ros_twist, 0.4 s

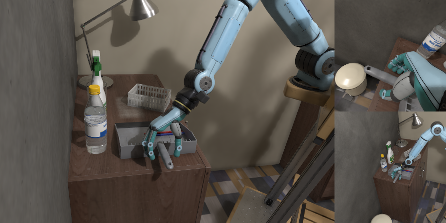R 525 566 50, -26 27 -93, 71 70 0, 57, tips 15 11 124, 21 83 126, 4 83 125, -12 84 122, -28 86 109. Camera 223 1135 532, 42 -78 -47, -86 -51 9

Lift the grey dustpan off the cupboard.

twist: {linear: {x: 0.002, y: 0.001, z: -0.003}, angular: {x: 0.00, y: 0.00, z: 0.00}}
gripper: {position: 0.046}
thumb: {thumb_x: 0.000, thumb_y: 0.016, thumb_z: 0.000}
index: {index_x: 0.000, index_y: -0.017, index_z: 0.000}
middle: {middle_x: 0.000, middle_y: -0.017, middle_z: 0.000}
ring: {ring_x: 0.000, ring_y: -0.018, ring_z: 0.000}
little: {little_x: 0.000, little_y: -0.014, little_z: 0.001}
